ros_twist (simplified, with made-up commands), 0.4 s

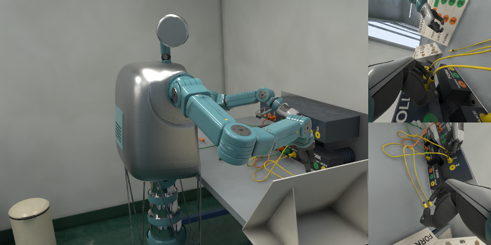R 448 -378 113, 18 -17 -97, 68 73 0, 13, tips 17 27 107, 17 66 108, 6 44 74. L 599 -120 165, 50 -21 -84, 0 97 -24, 4, tips 19 -33 107, 20 -58 108, 7 -45 63. Base. Camera -342 -1386 653, 30 92 -26, 94 -33 -7

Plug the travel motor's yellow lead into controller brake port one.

right_twist: {linear: {x: 0.000, y: 0.000, z: 0.000}, angular: {x: 0.00, y: 0.00, z: 0.00}}
right_gripper: {position: 0.013}
right_thumb: {thumb_x: 0.000, thumb_y: 0.000, thumb_z: 0.000}
right_index: {index_x: 0.000, index_y: 0.000, index_z: 0.000}
right_middle: {middle_x: 0.000, middle_y: 0.000, middle_z: 0.000}
left_twist: {linear: {x: 0.029, y: 0.003, z: 0.001}, angular: {x: 0.00, y: -0.06, z: -0.19}}
left_gripper: {position: 0.000}
left_thumb: {thumb_x: 0.004, thumb_y: -0.017, thumb_z: -0.012}
left_index: {index_x: 0.003, index_y: 0.015, index_z: -0.012}
left_middle: {middle_x: 0.000, middle_y: 0.000, middle_z: 0.000}
cmd_vel: {linear: {x: 0.000, y: 0.000}, angular: {z: 0.000}}
